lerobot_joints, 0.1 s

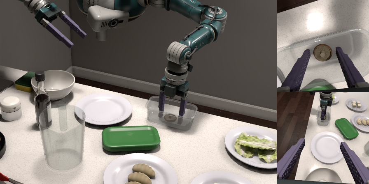R joints 84 46 -75 108 -62 54 -35, 330 13 228, 0 82 -57, 100 0 0, 80. L joints 68 69 -80 92 82 -79 13, 332 352 20, 0 0 -100, 18 98 0, 58. Torso joints 619. Camera 1274 528 673, -82 -25 -51, -33 94 6
{"right_j1.pos": 84.0, "right_j2.pos": 45.5, "right_j3.pos": -75.0, "right_j4.pos": 108.1, "right_j5.pos": -62.2, "right_j6.pos": 53.6, "right_j7.pos": -35.2, "right_grip.pos": 100, "left_j1.pos": 68.1, "left_j2.pos": 69.3, "left_j3.pos": -80.5, "left_j4.pos": 92.4, "left_j5.pos": 81.8, "left_j6.pos": -79.2, "left_j7.pos": 13.1, "left_grip.pos": 72, "t1.pos": 618.7}

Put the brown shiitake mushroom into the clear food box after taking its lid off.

{"right_j1.pos": 84.0, "right_j2.pos": 45.5, "right_j3.pos": -75.0, "right_j4.pos": 108.1, "right_j5.pos": -62.2, "right_j6.pos": 53.6, "right_j7.pos": -35.2, "right_grip.pos": 100, "left_j1.pos": 68.4, "left_j2.pos": 69.5, "left_j3.pos": -80.3, "left_j4.pos": 92.7, "left_j5.pos": 82.0, "left_j6.pos": -79.8, "left_j7.pos": 13.2, "left_grip.pos": 72, "t1.pos": 618.7}
